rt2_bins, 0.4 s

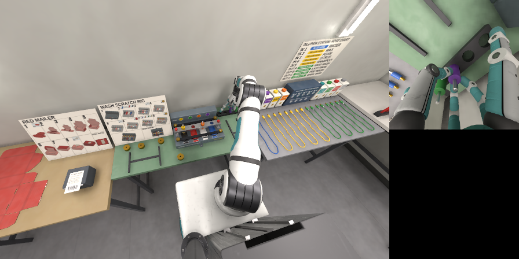R 687 -323 57, 0 1 -100, 98 -19 0, 21, tips 0 -18 146, 98 -32 141, 11 16 146, -11 15 146, -98 -32 140. Base. Head -14 54. Camera 14 167 837, 56 -14 -81, -25 -97 0

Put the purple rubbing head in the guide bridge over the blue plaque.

0 128 129 130 128 128 128 245 128 129 127 127 129 129 127 128 127 129 127 127 132 129 130 128 128 128 128 128
